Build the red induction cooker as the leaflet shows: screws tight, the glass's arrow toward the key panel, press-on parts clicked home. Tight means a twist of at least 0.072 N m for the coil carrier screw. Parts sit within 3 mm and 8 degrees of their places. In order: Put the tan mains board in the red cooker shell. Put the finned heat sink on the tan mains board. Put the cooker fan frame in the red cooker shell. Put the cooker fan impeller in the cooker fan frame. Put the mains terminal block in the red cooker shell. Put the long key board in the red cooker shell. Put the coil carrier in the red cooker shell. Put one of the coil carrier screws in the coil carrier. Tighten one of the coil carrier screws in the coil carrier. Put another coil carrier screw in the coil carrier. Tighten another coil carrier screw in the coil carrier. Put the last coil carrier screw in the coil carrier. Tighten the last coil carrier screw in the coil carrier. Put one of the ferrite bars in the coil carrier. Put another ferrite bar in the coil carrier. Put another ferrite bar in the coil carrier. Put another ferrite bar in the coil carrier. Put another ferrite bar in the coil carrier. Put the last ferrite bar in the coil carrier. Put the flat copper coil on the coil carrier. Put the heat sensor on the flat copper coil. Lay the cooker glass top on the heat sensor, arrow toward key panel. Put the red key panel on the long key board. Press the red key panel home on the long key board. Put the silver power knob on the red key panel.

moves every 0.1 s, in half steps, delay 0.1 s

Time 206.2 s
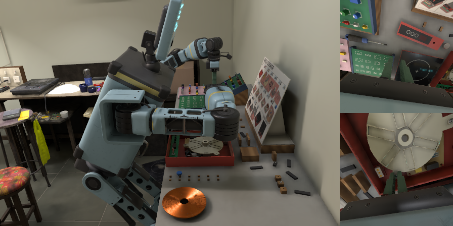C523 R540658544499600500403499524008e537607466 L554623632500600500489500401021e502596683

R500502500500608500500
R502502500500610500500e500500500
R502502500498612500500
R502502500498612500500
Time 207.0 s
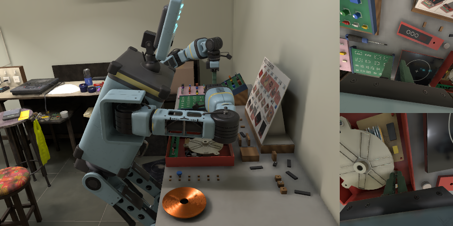C523 R540658544500600500529500596008e537609466 L554623632500600500489500401021e502596683

R502502500498612500500
R502502500498612500500
R502502500498612500500
R502502500500612500500e500500498
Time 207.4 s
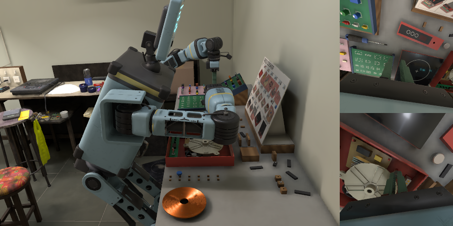C523 R540658544500600500590500543008e537611467 L554623632500600500489500401021e502596683

R502502500500612500500
R500502500498612500500
R500502500498612500500
R500502500500614500500
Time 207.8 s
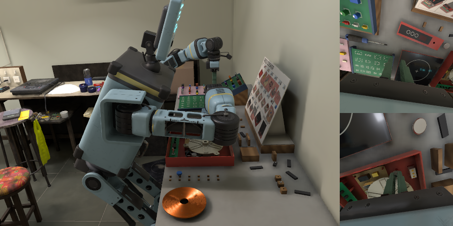C523 R540658544499600500593501463008e537611467 L554623632500600500489500401021e502596683

R500502500500612500500
R500502500498612500500e498508502
R500502500498612500500
R500502500500612500500
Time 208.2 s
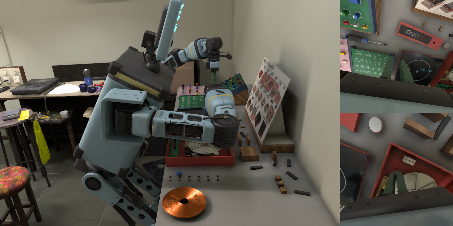C523 R540659544500600500535500406008e537614467 L554623632500600500489500401021e502596683

R500502500500612500500e500506498
R500502500500612500500
R500502500498612500500
R500502500498612500500
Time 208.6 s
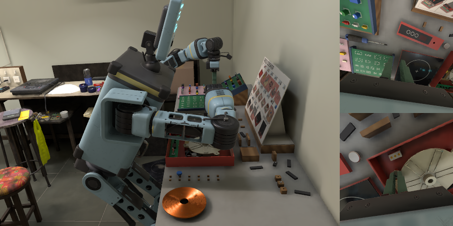C523 R540659543500600500455500411008e536615467 L554623632500600500489500401021e502596683

R500504500500612500500
R500504500500606500500e498510500
R500504500500566500500
R500504500500524500500
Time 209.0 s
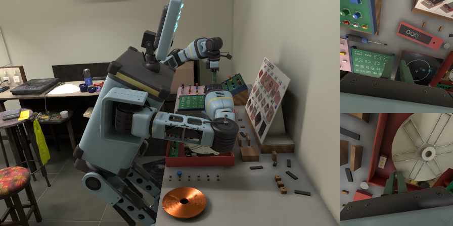C523 R540659543500600500405500468008e536617467 L554623632500600500489500401021e502596683

hold
hold
R500504500500500500514
R500504500500500500506
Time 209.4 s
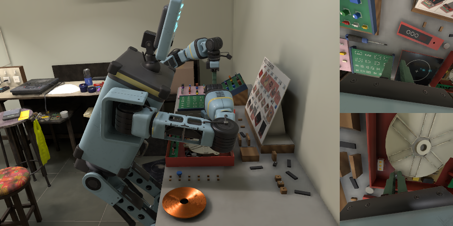C523 R540659543500600500404500472008e536618467 L554623632500600500489500401021e502596683

hold
hold
R500504500500490500500
R500502500500452500500
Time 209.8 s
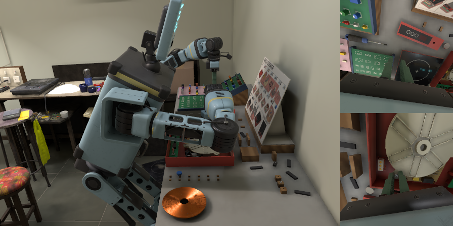C523 R540659543500600500404500472014e536618467 L554623632500600500489500401021e502596683

R500502502500412502500
R500502502500392502500
R500502500500388500500e502486498
R500502500500388500500
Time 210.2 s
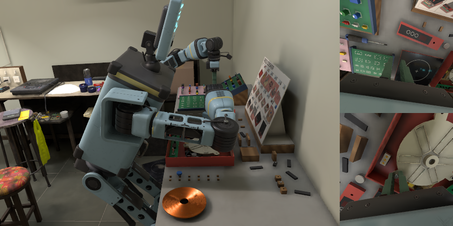C523 R540659543499600500439500420013e536615467 L554623631500600500489500401021e502596683

R498502500500388500500
R498502500502388502500
R500502500500388502500e502488498
R500502500500388500500
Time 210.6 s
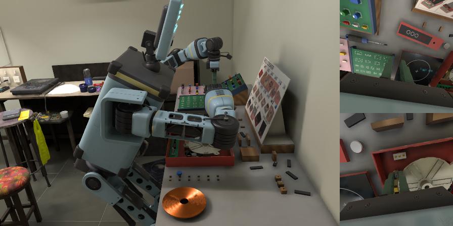C523 R540659543499600500518501402014e537613467 L554623632500600500489500401021e502596683

R500502502500390500500
R500502500500388502500
R500502500500388502500
R500502502502388500500e502488500
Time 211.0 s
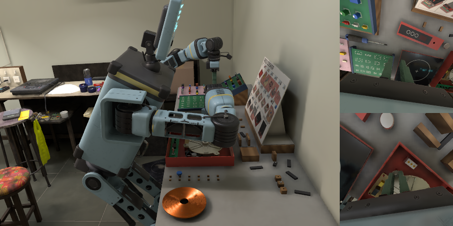C523 R540658543499600500584501446014e537612467 L554623631500600500489500401021e502596683

R500502502502388500500
R500502502500388500500
R500502502500388500500
R500502502500388500500
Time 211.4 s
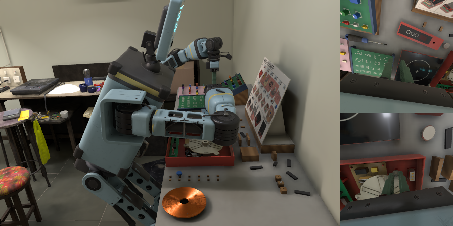C523 R540658543500600500597500526014e537610467 L554623631500600500489500401021e502596683

R500502500502390500500e500490498
R500502500502390502500
R500502500500388502500
R500502500500388500500
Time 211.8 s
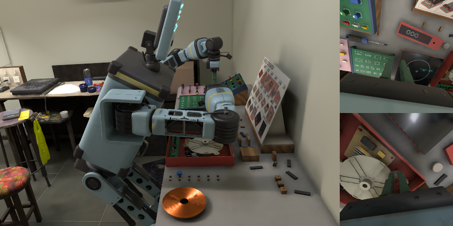C523 R540658543499600500547500589013e537609466 L554623632500600500489500401021e502596683

R498502502502388500500
R498502502502390502500e500494502
R498500500500388500500
R500500500500388500500
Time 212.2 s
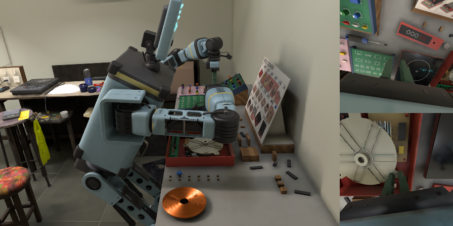C523 R540658543499600500466500594014e537607466 L554623631500600500489500401021e502596683

R502500500500390500500
R502500500502390500500
R500500500502396500500e500494500
R500500500500434500500
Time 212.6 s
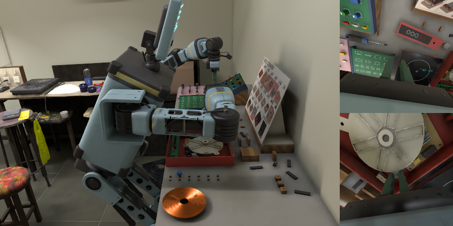C523 R540659543500600500408500540014e537607466 L554623632500600500489500401021e502596683

R500500500500476500500
hold
R500500500500500502486
hold
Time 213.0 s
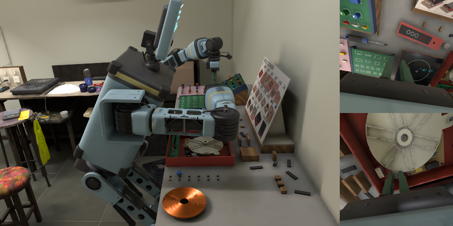C523 R540658543500600500402500521011e537607466 L554623632500600500489500401021e502596683

R500500500500500500500
hold
R500500500500508500500
R502500500500546500500
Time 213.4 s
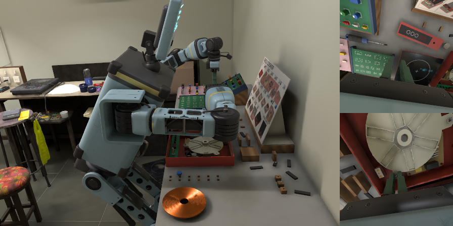C523 R540658543499600500403499523008e537607466 L554623632500600500489500401021e502596683

R502500500500588500500
R502500500500608500500e500500500
R502502500498610498500
R502502500498612498500
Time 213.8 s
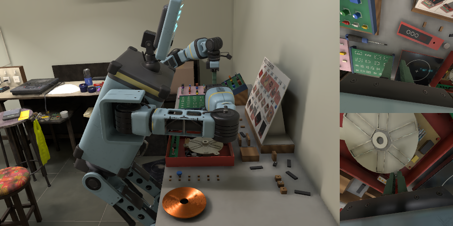C523 R540658544499600500442499581008e537607466 L554623632500600500489500401021e502596683

R502502500498612500500
R502502500500612500500e500502500
R502502500500612500500
R502502500498612500500
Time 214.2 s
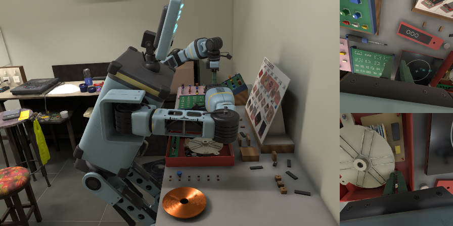C523 R540658544500600501521499598008e537608466 L554623632500600500489500401021e502596683

R502502500498612500500
R502502500498610500500e500502500
R502502500498610500500
R502502500498612500500
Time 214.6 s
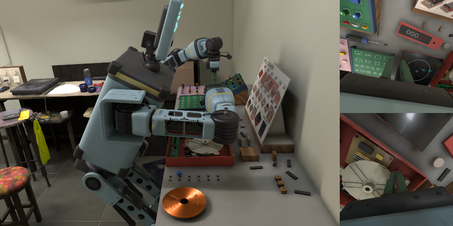C523 R540658544499600500586500552008e537609467 L554623632500600500489500401021e502596683

R502502500500614498500
R500502500500612498500e500504498
R500502500500612500500
R500502500498612500500
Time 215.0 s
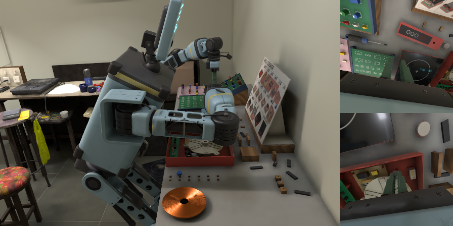C523 R540659544500600500596500472008e537611467 L554623632500600500489500401021e502596683

R500502500498612500500
R500502500500614500500
R500502500500612500500e498508500
R500502500500612500500
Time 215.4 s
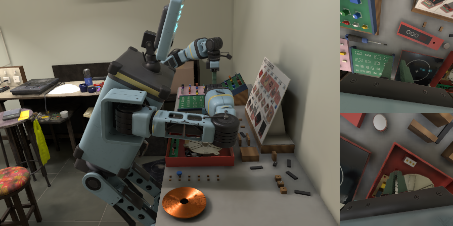C523 R540659544500600500544500410008e537613467 L554623631500600500489500401021e502596683

R500502500500612500500
R500502500500612500500e500508500
R500502500500612500500
R500502500500612500500
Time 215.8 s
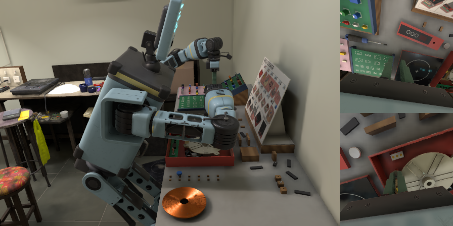C523 R540659543500600500464500407008e537615467 L554623632500600500489500401021e502596683

R500502500500612500500
R500502500500612500500e498508502
R500504500500606500500
R500504500500568500500
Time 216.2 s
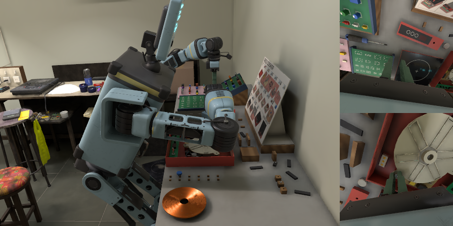C523 R540659543500600500408500462008e536617467 L554623632500600500489500401021e502596683

hold
hold
hold
R500504500500500500514
R500504500500500500508
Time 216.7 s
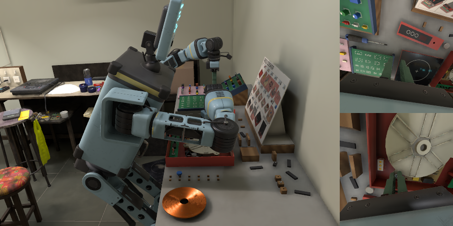C523 R540659543500600501404500472008e536618467 L554623632500600500489500401021e502596683

hold
hold
hold
hold
R502486500
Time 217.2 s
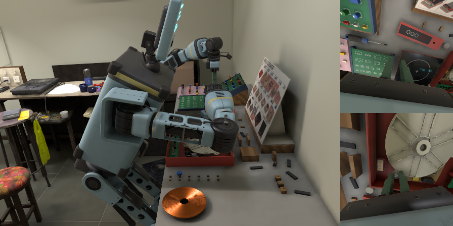C523 R540659543500600500404500472015e536618467 L554623632500600500489500401021e502596683

R505470495500494500500e505462495
R517466474500472500500e503446471
R529474450500450500500e494460450
R536486434500438502500
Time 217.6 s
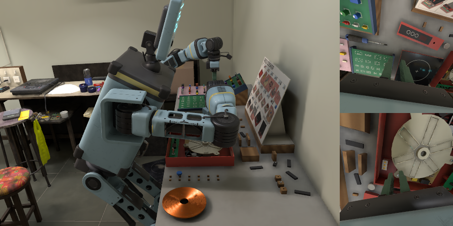C523 R543653538500600500411500454016e536610462 L554623632500600500489500401021e502596683

R538492432500434502500
R540496431500434500500
R540498431500432500500
R540500431500432500500
